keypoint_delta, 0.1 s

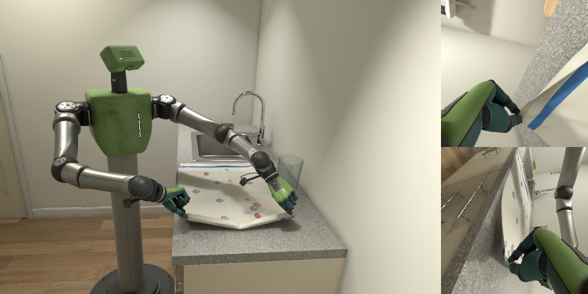R -104 625 940, 62 78 -7, 17 -5 98, 0, tips 8 38 124, 17 49 125, 6 44 67, -10 42 59, -22 41 54. L 291 626 988, 59 81 8, -13 0 99, 0, tips 14 -38 125, 17 -51 125, 7 -45 63, -10 -43 56, -22 -42 51. Camera 701, 2 36 93, 100 -4 0

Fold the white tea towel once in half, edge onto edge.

R500488502t507508498i501492497m500500500r500500500l500500500 L500487502t502484494i503511496m500500500r500500500l500500500
